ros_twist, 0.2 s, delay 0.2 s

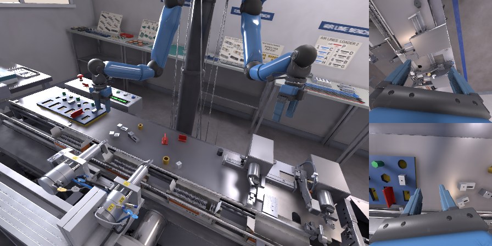R 278 -578 983, -1 0 -100, 38 92 -1, 44. L 661 161 1185, 21 -2 -98, -38 92 -10, 94. Base. Camera 1152 -386 1523, -78 24 -58, 20 97 12

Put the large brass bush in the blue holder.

right_twist: {linear: {x: 0.175, y: 0.159, z: 0.005}, angular: {x: 0.03, y: 0.00, z: -0.04}}
right_gripper: {position: 0.044}
left_twist: {linear: {x: 0.000, y: 0.000, z: 0.000}, angular: {x: 0.00, y: 0.00, z: 0.00}}
left_gripper: {position: 0.094}
cmd_vel: {linear: {x: 0.000, y: 0.000}, angular: {z: 0.00}}
